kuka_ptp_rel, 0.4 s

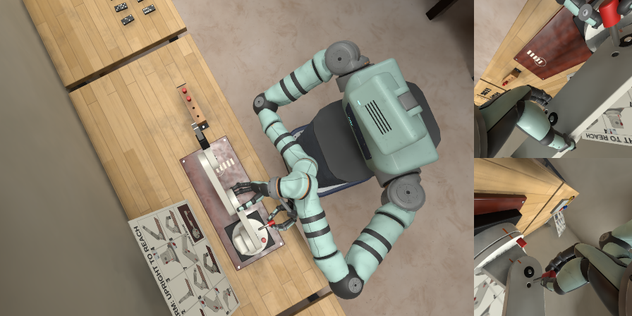R joints 72 13 -60 113 5 -69 -8, 498 179 968, 99 15 0, -15 99 0, 9, tips 13 28 104, 18 50 105, 3 50 104. L joints 102 58 -63 124 71 -94 -30, 585 77 1053, 99 15 0, -9 62 78, 66, tips 13 2 105, 18 -77 105, 3 -77 105. Torso joints 141. Base. Camera 591 94 2055, -5 -14 -99, -94 34 0

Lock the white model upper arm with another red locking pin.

R: PTP_REL {A1 -0.13, A2 1.08, A3 -0.57, A4 -0.66, A5 -2.44, A6 2.96, A7 0.15}
R: GRIP(0.0)
L: GRIP(51.0)
